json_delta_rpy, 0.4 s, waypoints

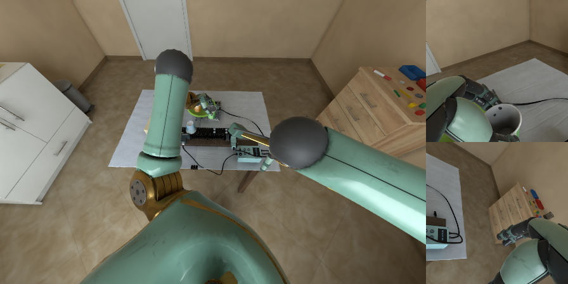R 322 64 1074, 0 0 -100, 100 0 0, 81, tips 13 -10 103, 18 89 104, 3 89 105. L 419 401 914, 37 -43 -82, -74 -67 1, 38, tips 13 -14 104, 18 -64 105, 3 -64 105. Camera 103 54 1381, 37 39 -85, 73 -69 0

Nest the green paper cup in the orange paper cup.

{"right": {"position": {"x": 0.6, "y": -0.1, "z": -0.1}}, "left": {"position": {"x": -36.6, "y": 86.1, "z": 12.4}, "rotation": {"roll": 1.7, "pitch": 0.9, "yaw": 26.0}, "grip": 0.46, "thumb": {"thumb_x": 0.4, "thumb_y": -0.1, "thumb_z": 0.1}, "index": {"index_x": -0.8, "index_y": 0.0, "index_z": 0.0}, "middle": {"middle_x": 0.0, "middle_y": 0.9, "middle_z": -0.3}}}
